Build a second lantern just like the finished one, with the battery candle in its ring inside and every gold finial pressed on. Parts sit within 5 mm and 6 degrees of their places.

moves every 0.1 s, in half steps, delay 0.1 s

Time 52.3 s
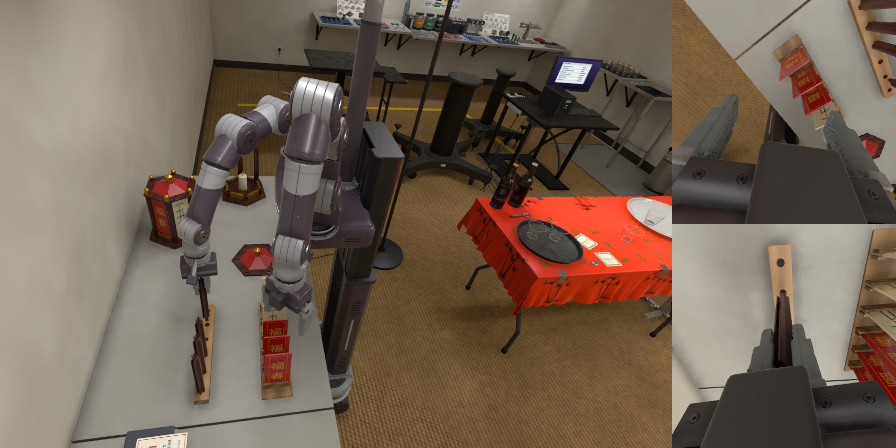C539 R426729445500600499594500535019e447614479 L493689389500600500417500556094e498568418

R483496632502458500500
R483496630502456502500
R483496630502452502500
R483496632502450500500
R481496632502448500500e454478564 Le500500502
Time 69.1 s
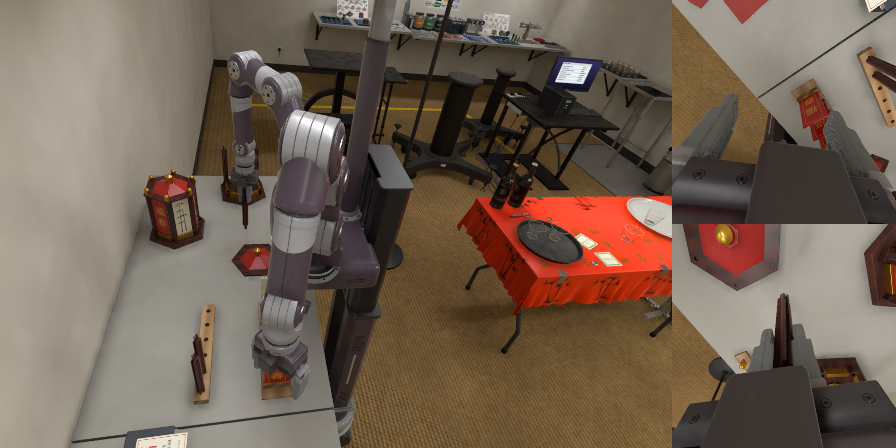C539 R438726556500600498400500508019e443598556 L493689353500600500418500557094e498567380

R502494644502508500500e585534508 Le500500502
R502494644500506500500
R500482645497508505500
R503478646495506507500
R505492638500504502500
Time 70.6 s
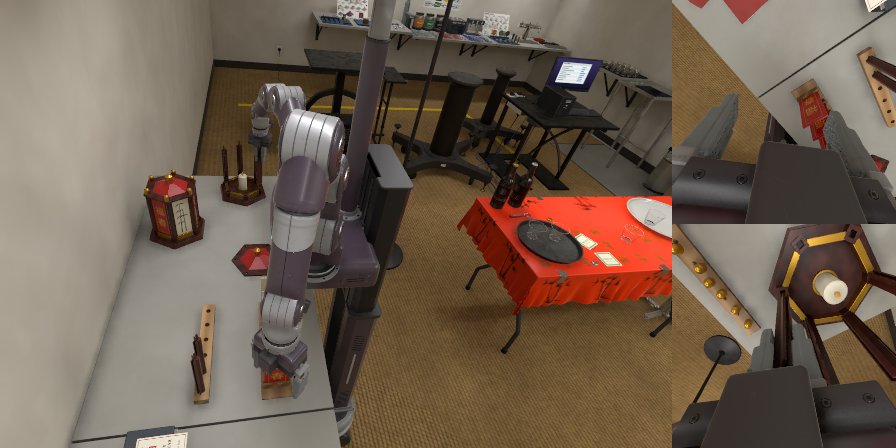C539 R440727627500600499402500518019e461630575 L493689353500600500418500557094e498567379

R499504496
R498508492500502500500
R499506494
hold
hold
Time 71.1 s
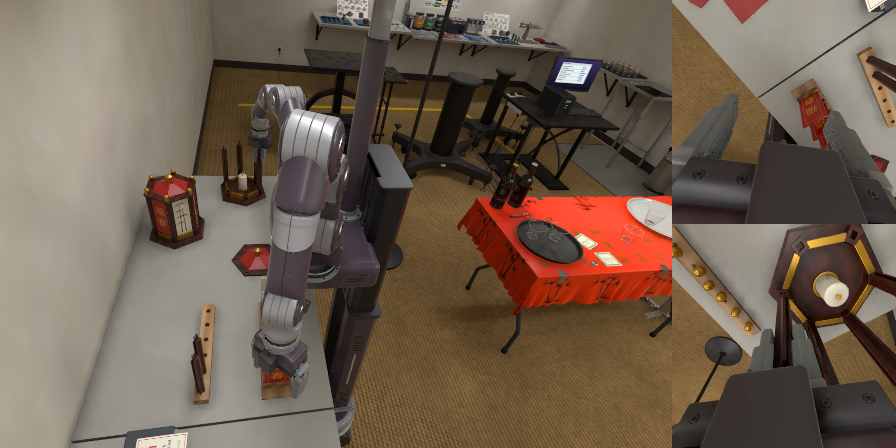C539 R440728627500600499402500519019e461631575 L493689353500600500418500557094e498567379

hold
hold
hold
R501498494
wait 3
R500504498502500500500
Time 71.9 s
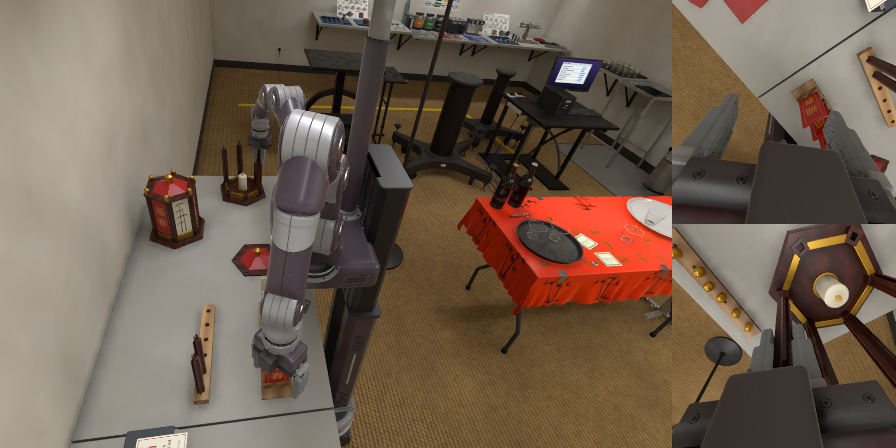C539 R440728626500600499402500519019e461630574 L493689353500600500418500557094e498567379

R500510498
R500514498
R500512500500498500500
hold
R502500498500500500500
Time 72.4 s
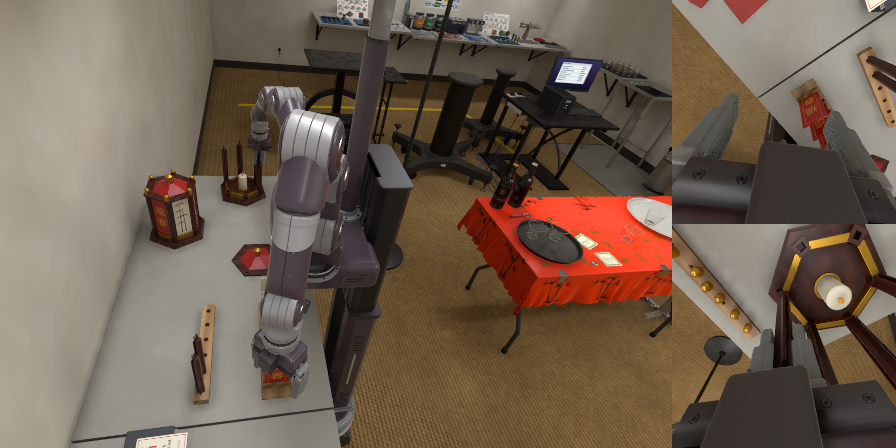C539 R440732626500600500402501518019e461633575 L493689353500600500418500557094e498567379

hold
hold
R500504498
R500512498
R500514498
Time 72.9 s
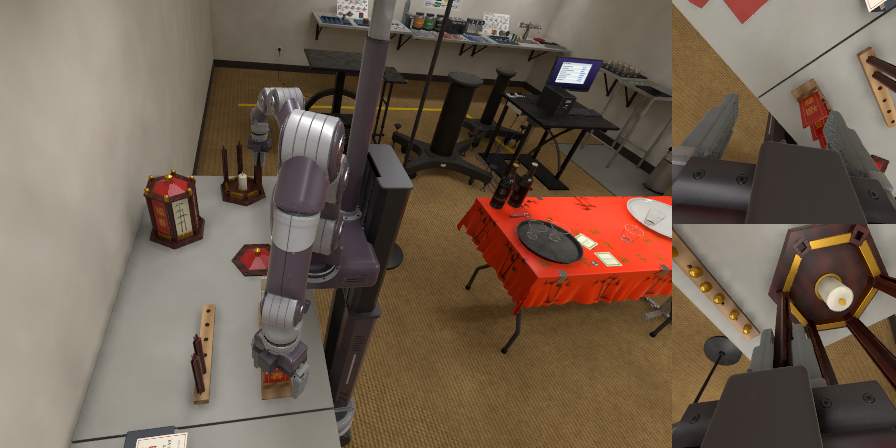C539 R440733626501600500402501519019e461634575 L493689353500600500418500557094e498567379

R502512498500500500521
R502506498
hold
hold
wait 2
R500480498
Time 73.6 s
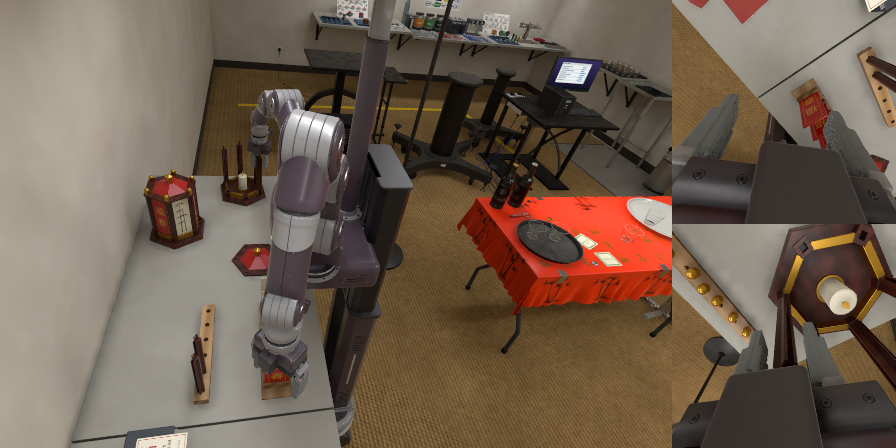C539 R440735626501600500402501519040e461636575 L493689353500600500418500557094e498567379

R500458498
R500438498
R501424494
R497422484
R492430469
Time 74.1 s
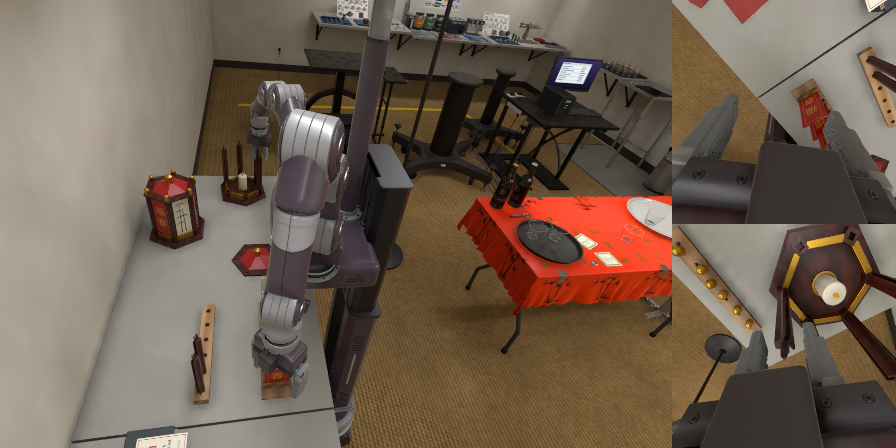C539 R440721626500600500402500519040e461621572 L493689353500600500418500557094e498567379

R484454438498498500500
R477478405
R475494383498496498500
R477500372500494498500
R478502370
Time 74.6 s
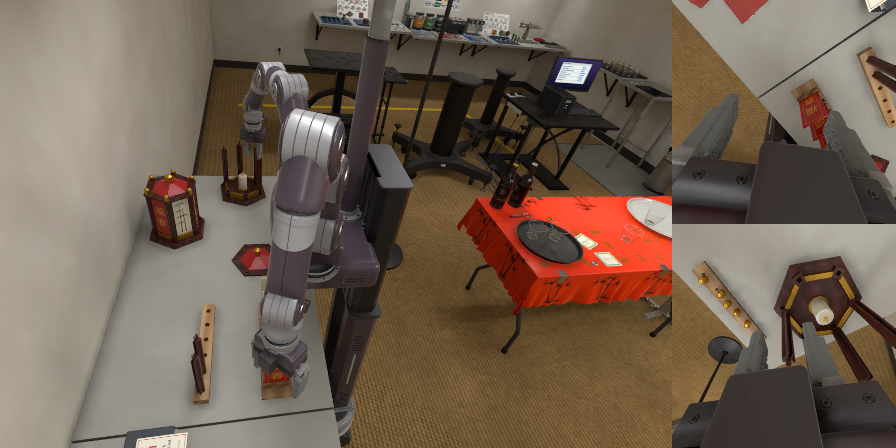C539 R435713604500600500401500516040e458605559 L493689353500600500418500557094e498567379

R482502367498494500500
R488502368496494501500
R490502369496494501500
R492504367498494498500
R494504367498492498500
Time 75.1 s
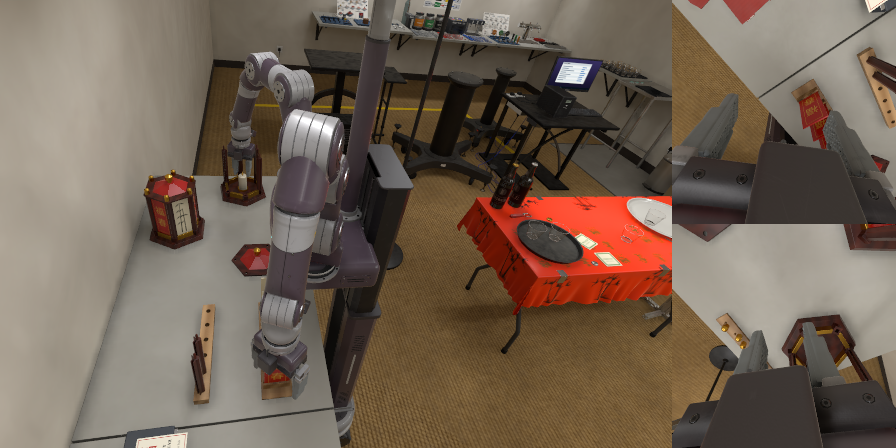C539 R430714568500600501401500511040e454595540 L493689353500600500418500557094e498567379

R496504368498492500500
R498502368498494500500
R502502367496492501500
R505504369496492501500
R505504369496492501500
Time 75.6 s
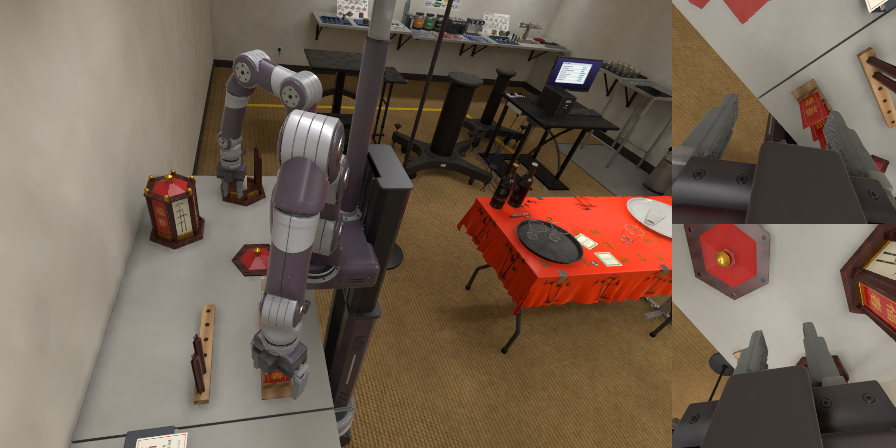C539 R430714533500600501400500504040e450591521 L493689353500600500418500557094e498567379

R504504367496492499500
R506502366498492498500
R506502366498492500500
R508502368496492501500
R510504367496492499500
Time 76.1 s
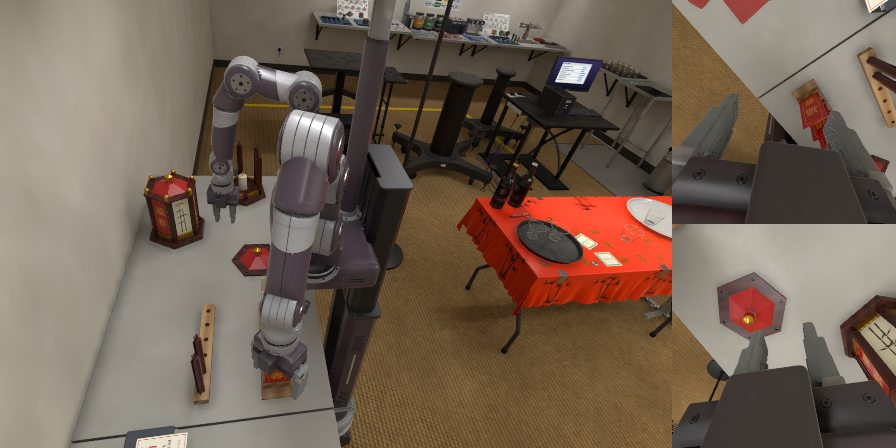C539 R431715498500600502400500497040e449591497 L493689353500600500418500557094e498567379

R510504367496492499500
R510502367494494499500
R511502369494494499500
R510502367496492499500
R510502367496492499500
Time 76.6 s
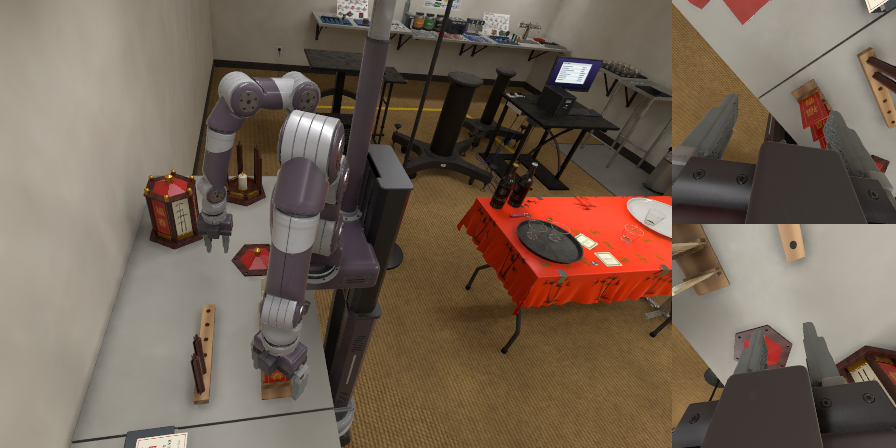C539 R433716462500600502400500490040e453594475 L493689352500600500418500557094e498567379

R509502370496494499500
R507502370496494499500
R507502370498494498500
R507502370498494498500
R505502371
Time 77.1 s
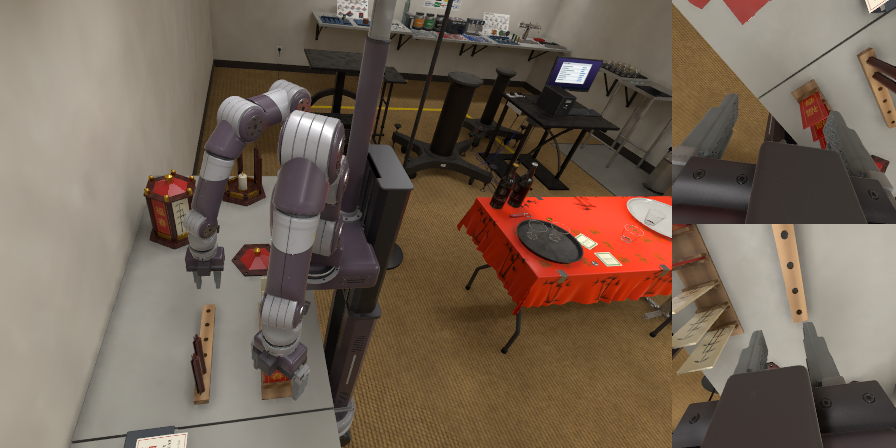C539 R434717427500600502401500484040e456603456 L493689352500600500418500557094e498567379

R504502377496496501500
R503506389496496501500
R502510418
R502514447498498498500
R501508475
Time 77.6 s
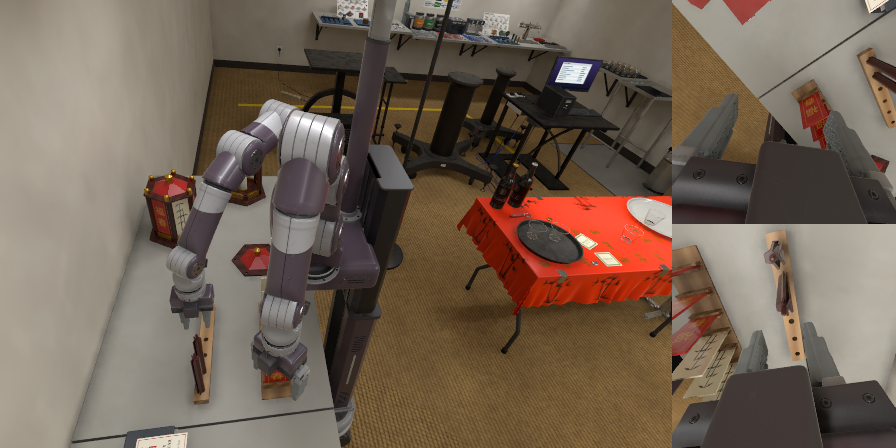C539 R435719399500600501402500482040e458616444 L493689352500600500418500557094e498567379

R501502494
hold
hold
hold
hold
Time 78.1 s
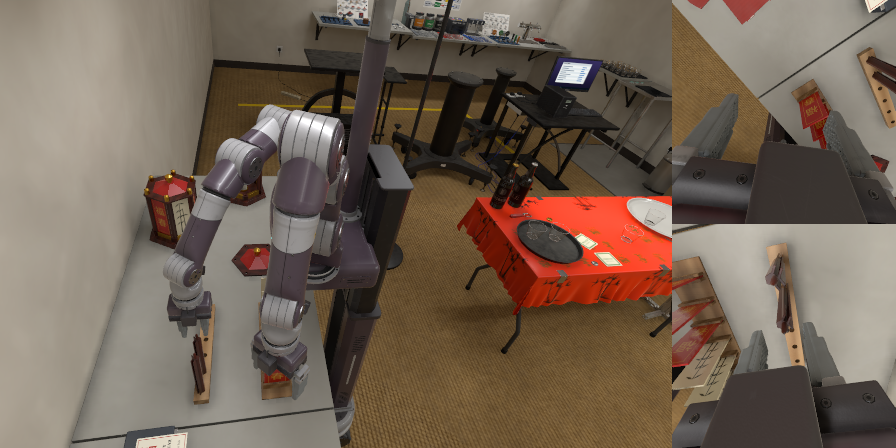C539 R435720396501600501402501481040e458616443 L493689352500600500418500557094e498567379

hold
R501500506
hold
hold
hold
R500510502
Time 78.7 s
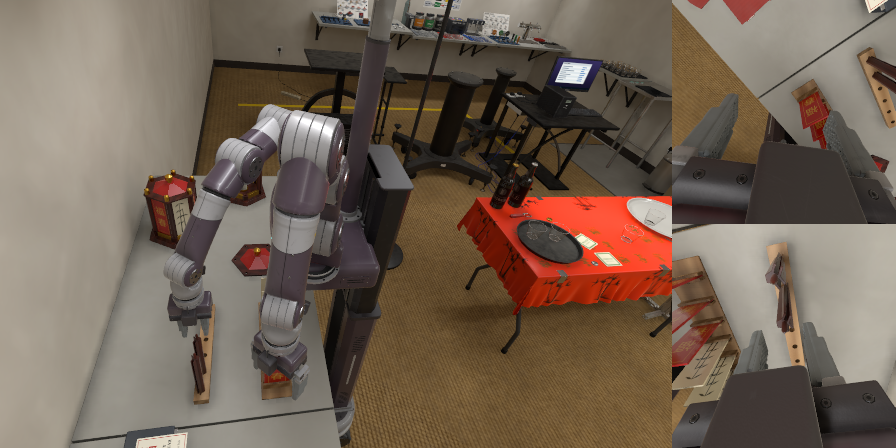C539 R435720397501600501402501481040e458616443 L493689352500600500418500557094e498567379

R500526500
R500546500498502502500
R500560500
R500562502e499558494 Le499500496
R500556502
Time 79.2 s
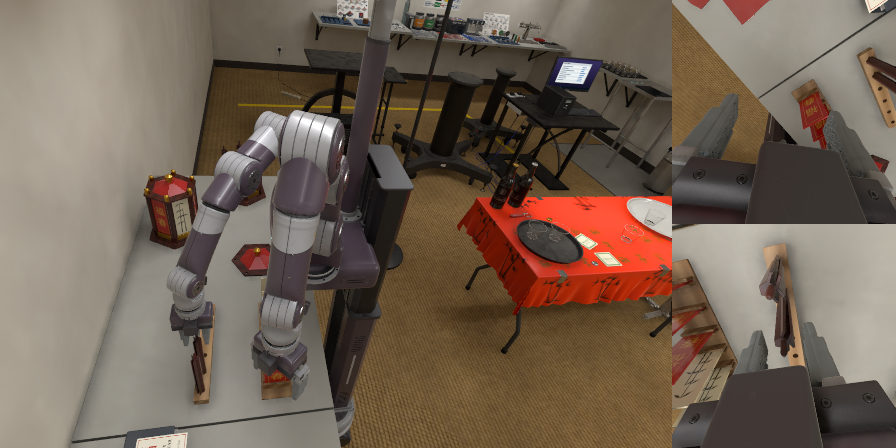C539 R435733396500600501402500482040e457627441 L493689352500600500418500557094e498567379

R503544504
R502528502
R500512502
hold
hold
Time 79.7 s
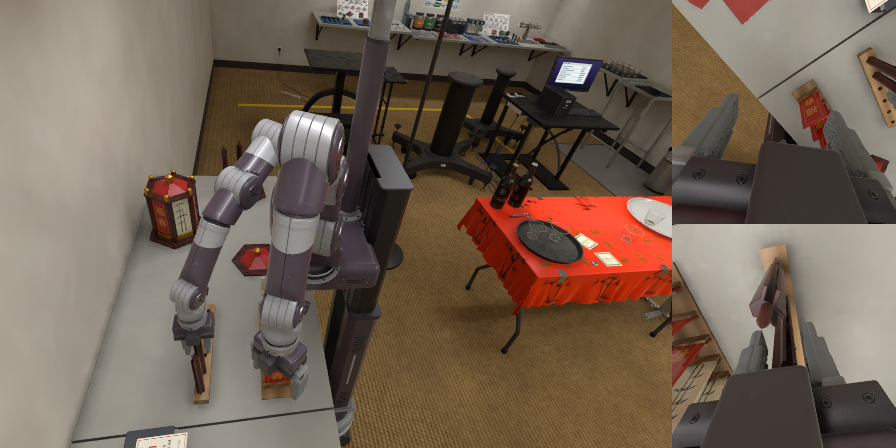C539 R435740397500600500402500482040e456634441 L493689352500600500418500557094e498567379

R502498502500500500460
hold
hold
hold
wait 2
R501482504
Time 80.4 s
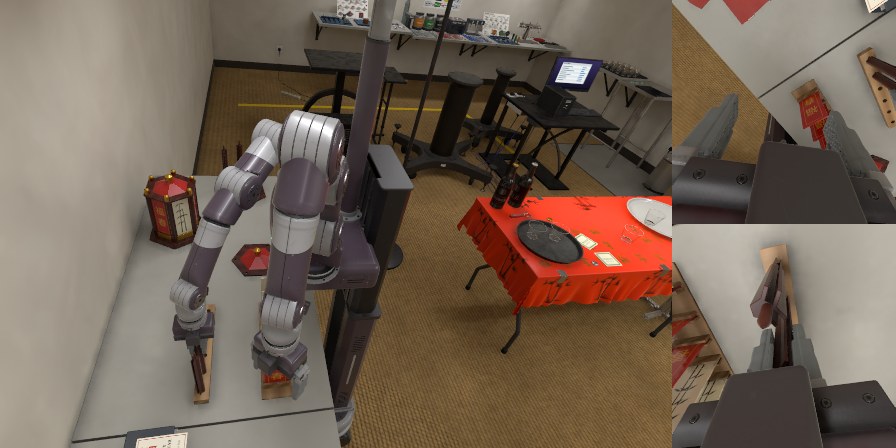C539 R435740396500600500402500482020e457634441 L493689352500600500418500557094e498567379

R500464508
R500452518500502500500
R497452535500506500500
R491466567502514500500
R487482596502520500500
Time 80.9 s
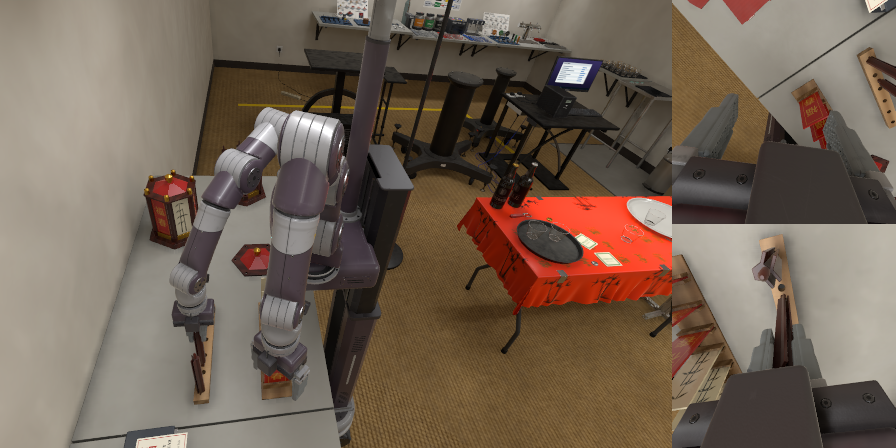C539 R434730404499600499401499487020e456620446 L493689352500600500418500557094e498567379

R486492615502524500500
R484494625502530500500
R483496630502534500500
R484498627502536500500
R484498627502538500500
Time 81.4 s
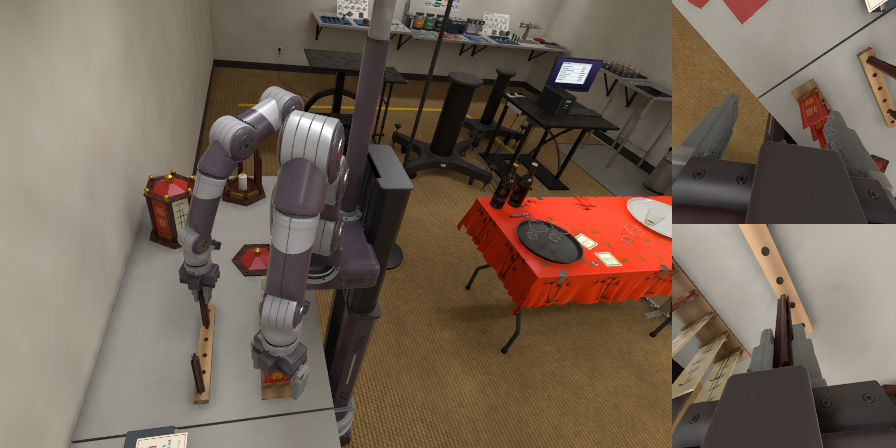C539 R429729440500600499402500519020e450609461 L493689352500600500418500557094e498567379

R484496627502540500500
R484496627502542500500
R483496630502544500500
R483496628502544502500
R483496628504546501500
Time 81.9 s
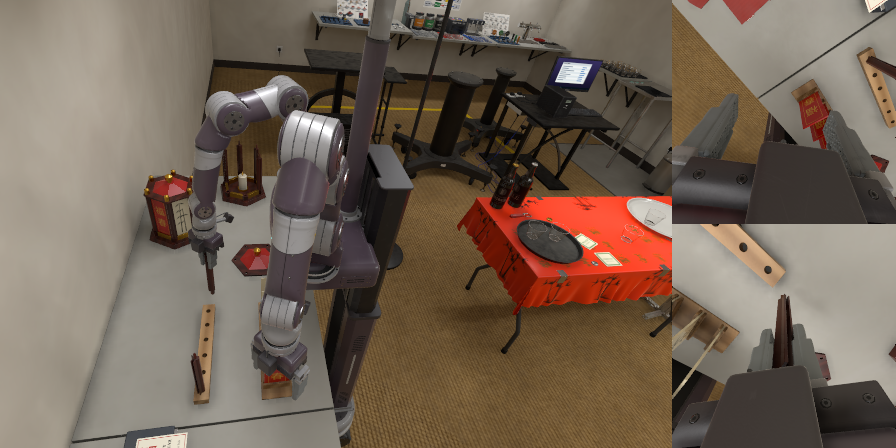C539 R425728471500600499415501552021e443603481 L493689352500600500418500557094e498567379

R485498629504548499500
R485498629502550500500
R483496630502550502500
R483496630502550500500
R485496631502550500500
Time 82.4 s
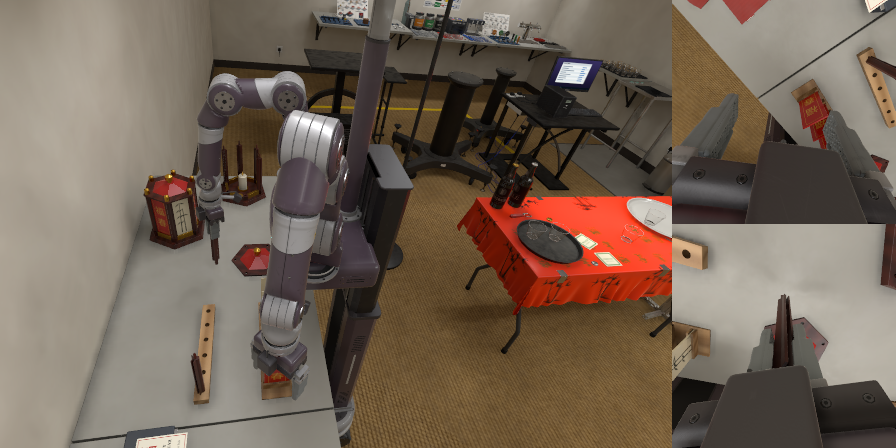C539 R420727504500600499447501585021e438602505 L493689352500600500418500557094e498567379

R485496629504548499500
R485496629504548499500
R485496629502550500500
R484496627502548500500
R483496630504546499500
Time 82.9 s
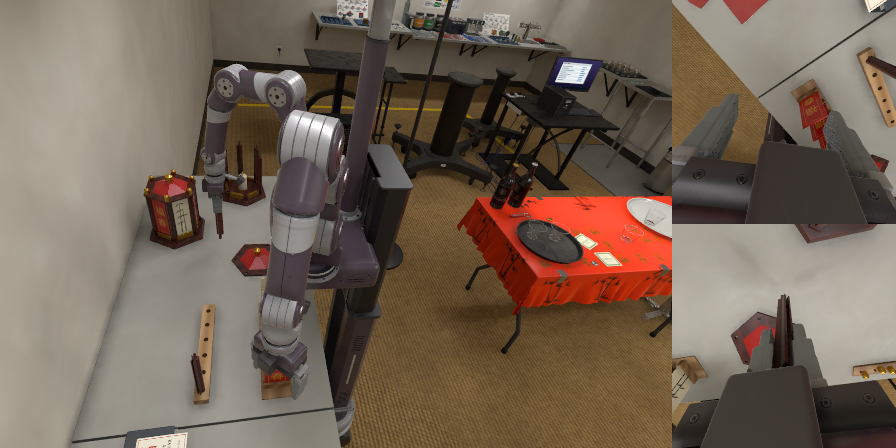C539 R416726538500600499490501599021e438603529 L493689353500600500418500557094e498567379

R483496630504546499500
R484496627502544500500
R485496629502542502500
R484494627502540502500
R484494627502538500500
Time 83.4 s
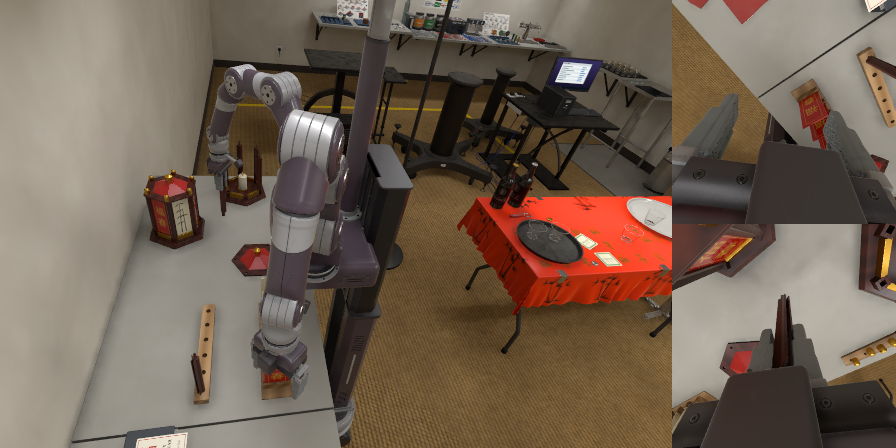C539 R411725572499600499530501596021e441610547 L493689353500600500418500557094e498567379

R484496627502536500500
R484496627502534500500
R486496623504530499500
R488500613504524501500
R488506594502520502500
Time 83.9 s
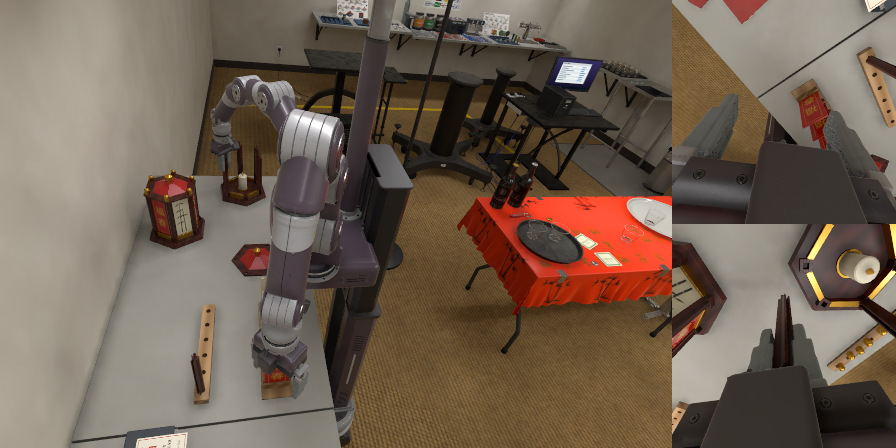C539 R407725605500600500556500583021e442625563 L493689353500600500418500557094e498567379

R492510565502514502500
R497512537e498534519
R499506516
R501500504502502500500
hold
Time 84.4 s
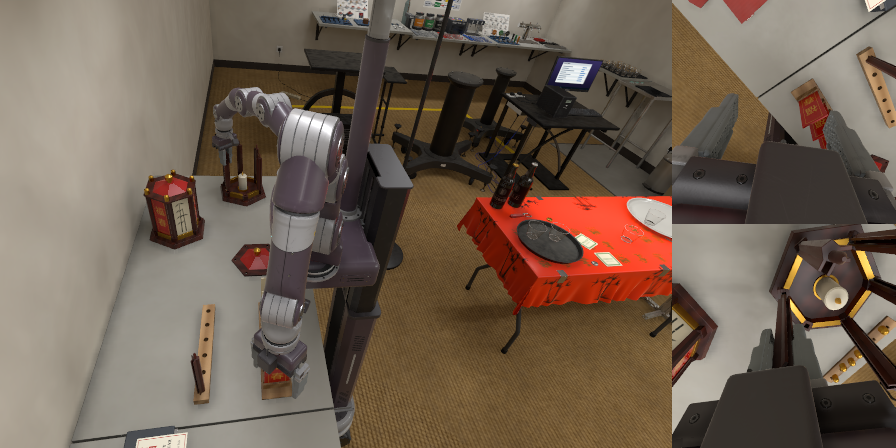C539 R406727615500600501561500579021e441634568 L493689353500600500418500557094e498567379

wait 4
R502498498
hold
hold
R500504500498492502500
R500512502498488502500
R500514502500492500500e497510505
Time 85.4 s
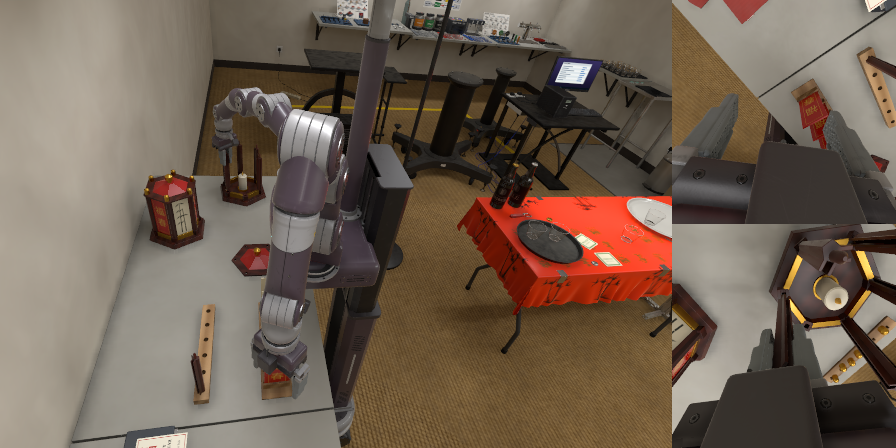C539 R405728615499600500559501581021e442635568 L493689353500600500418500557094e498567379

R502512500
R502508498
R502508498
hold
hold
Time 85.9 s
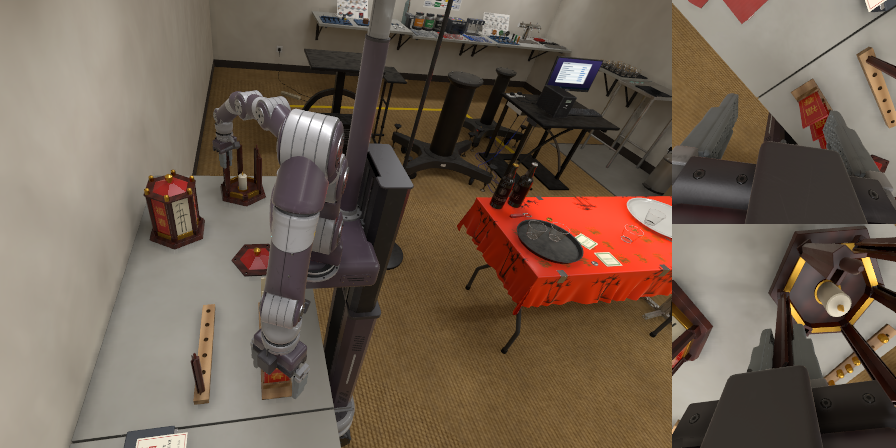C539 R405732615500600500557500582021e441637568 L493689353500600500418500557094e498567378

hold
hold
R502504498
R502512498
R502514500
R502512500500500500519
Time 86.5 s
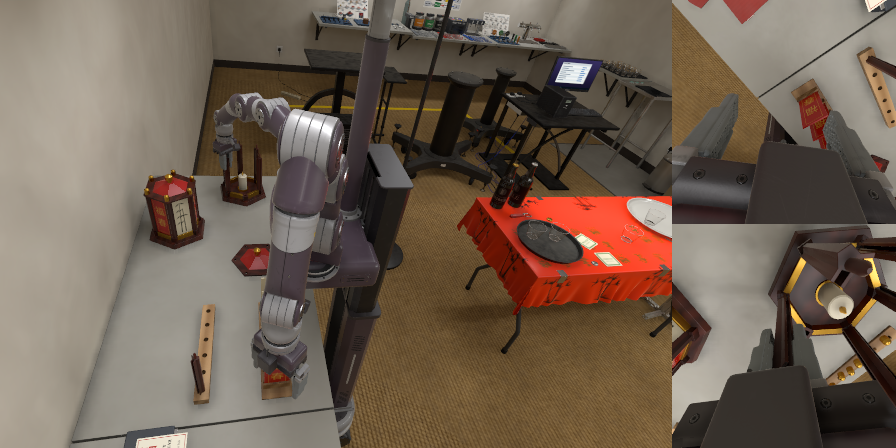C539 R405734615500600500557500582021e441640568 L493689353500600500418500557094e498567378

R502506498
R502502498
hold
hold
hold
R502478498
